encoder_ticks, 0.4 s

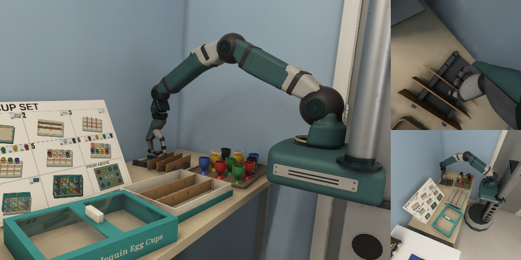R joints 6 56 69 56 -9, 637 -47 56, -60 -3 -80, 79 4 -61, 5, tips 15 41 124, 22 58 106, 5 63 109. Torso joints 618. Base. Camera -95 908 354, 52 -84 -16, -84 -53 6
2112,2682,2831,2681,1948,5,15,41,124,22,58,106,5,63,109,618,0,0,2048

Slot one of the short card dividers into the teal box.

2113,2706,2835,2651,1947,5,16,41,124,22,58,106,5,63,109,618,0,0,2048
